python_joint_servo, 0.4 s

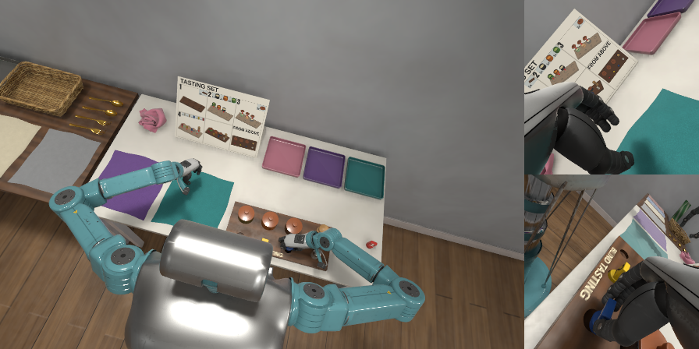R joints 50 76 -81 125 90 -39 -50, 290 -226 879, 0 2 -100, 9 100 2, 22, tips 15 28 124, 21 65 125, 5 65 124. L joints 65 61 -70 122 49 -64 45, 467 217 982, 0 0 -100, -94 33 0, 41, tips 15 -19 124, 21 -74 125, 4 -75 125. Torso joints 356. Base. Camera -17 -52 2051, 46 0 -89, 18 -98 10
right.servo_j([0.881, 1.322, -1.418, 2.180, 1.578, -0.682, -0.866])
right.gripper.move(0.022)
right.move_thumb(0.015, 0.028, 0.124)
right.move_index(0.021, 0.065, 0.125)
right.move_middle(0.005, 0.065, 0.124)
left.servo_j([1.128, 1.056, -1.222, 2.133, 0.848, -1.114, 0.783])
left.gripper.move(0.041)
left.move_thumb(0.015, -0.019, 0.124)
left.move_index(0.021, -0.074, 0.125)
left.move_middle(0.004, -0.075, 0.125)
torso.move(0.356)
base.move(0.000, 0.000, 0.000)

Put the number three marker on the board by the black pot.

right.servo_j([0.864, 1.343, -1.407, 2.157, 1.713, -0.672, -0.959])
right.gripper.move(0.008)
right.move_thumb(0.016, 0.036, 0.122)
right.move_index(0.021, 0.060, 0.124)
right.move_middle(0.004, 0.064, 0.124)
left.gripper.move(0.040)
left.move_index(0.021, -0.075, 0.125)
